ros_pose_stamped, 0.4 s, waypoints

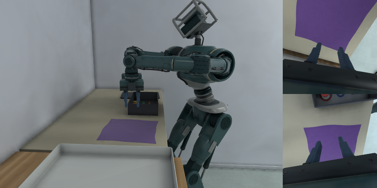R 467 -5 980, -1 0 -100, -93 37 1, 46. L 540 177 981, 0 0 -100, -93 37 0, 45. Base. Camera 895 1083 1284, -39 -88 -25, -91 41 0
right_pose: {position: {x: 0.4671, y: -0.0051, z: 0.9800}, orientation: {x: 0.562, y: -0.827, z: -0.002, w: 0.002}}
right_gripper: {position: 0.0458}
left_pose: {position: {x: 0.5395, y: 0.1773, z: 0.9806}, orientation: {x: -0.563, y: 0.827, z: 0.001, w: 0.002}}
left_gripper: {position: 0.0455}
base: {forward: 0.0000, left: 0.0000, turn_left: 0.000}

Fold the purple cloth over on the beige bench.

right_pose: {position: {x: 0.4669, y: -0.0055, z: 0.9804}, orientation: {x: 0.562, y: -0.827, z: -0.002, w: 0.002}}
left_pose: {position: {x: 0.5392, y: 0.1775, z: 0.9807}, orientation: {x: -0.556, y: 0.831, z: 0.001, w: 0.002}}
base: {forward: 0.0016, left: 0.0274, turn_left: -0.041}
